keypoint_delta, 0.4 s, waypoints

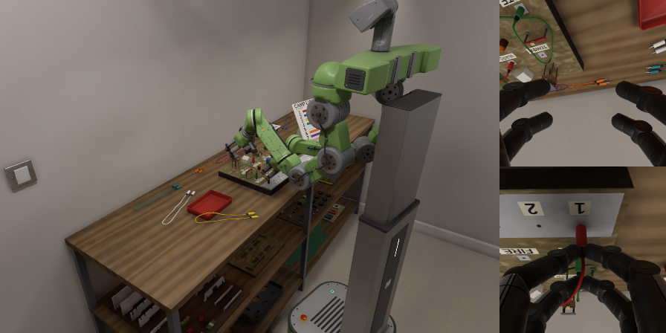R 82 838 1506, -48 80 36, -59 1 -81, 1, tips 18 -9 146, 18 8 146, -18 5 146, -18 -6 146. L -58 697 1476, -32 82 48, -84 0 -55, 59, tips 18 37 138, 18 -38 139, -18 -38 138, -18 38 139. Base. Camera 921, 0 47 89, 100 0 0

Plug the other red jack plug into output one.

R500507501499501495504501503t500505498i500491496m500493497r500507497 L500500500503501503495500498t500500501i500500500m500499500r500500500 B500500500
